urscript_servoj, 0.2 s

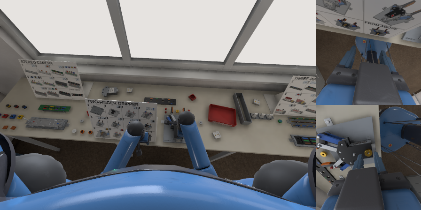R joints -18 -9 115 0 -106 110, 360 -126 105, 0 0 -100, -100 5 0, 34. L joints -26 -16 121 0 -104 23, 305 107 101, 0 0 -100, -5 -100 0, 72. Torso joints 776. Base. Camera 98 2 886, 51 1 -86, 2 -100 0
servoj([-0.3099, -0.1621, 2.0124, 0.0018, -1.8476, 1.9263]) # right
rq_move(163) # right
servoj([-0.4507, -0.2870, 2.1089, -0.0036, -1.8209, 0.4018]) # left
rq_move(59) # left
set_torso([0.776])
set_base([0.000, 0.000, 0.0000])

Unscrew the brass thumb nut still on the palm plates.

servoj([-0.3083, -0.1580, 2.0085, 0.0017, -1.8549, 1.9257]) # right
set_base([0.000, 0.000, 0.0001])
